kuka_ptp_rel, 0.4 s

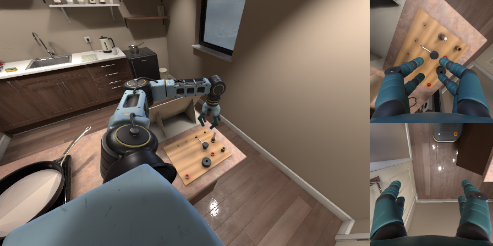R joints -31 146 32 95 -44 76 120, 485 -240 1284, 0 0 -100, 0 100 0, 112, tips 19 -66 131, 19 66 131, -19 66 131, -19 -66 131. L joints 65 75 -68 99 84 -90 146, 452 401 1112, -2 -1 -100, 54 -84 0, 28, tips 18 22 131, 19 -22 131, -19 -22 131, -19 22 131. Torso joints 883. Base. Head 58 45. Camera 97 70 1585, 37 60 -71, 85 -53 0

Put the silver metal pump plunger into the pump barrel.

R: PTP_REL {A1 0.22, A2 -0.06, A3 -0.01, A4 0.17, A5 0.01, A6 0.06, A7 0.07}
L: PTP_REL {A1 -1.25, A2 -7.72, A3 -4.09, A4 -9.13, A5 -2.90, A6 5.30, A7 -4.43}
